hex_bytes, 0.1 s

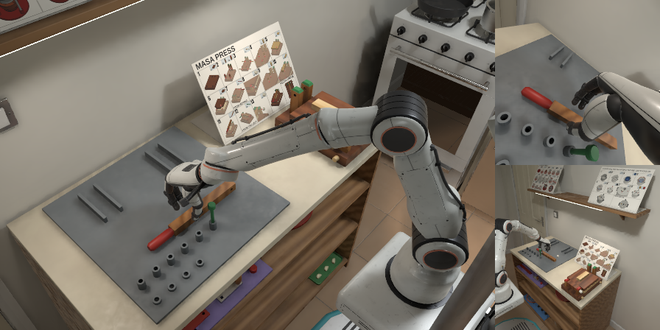R -168 1008 830, 0 100 0, -73 0 68, 44, tips 21 34 177, 34 99 178, 9 99 178, -14 57 94, -30 56 85. Base. Camera 1070, 0 71 71, 100 -1 0

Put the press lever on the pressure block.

8007FD835800800800AD6800800800800800800800800800800800800800800800800800800
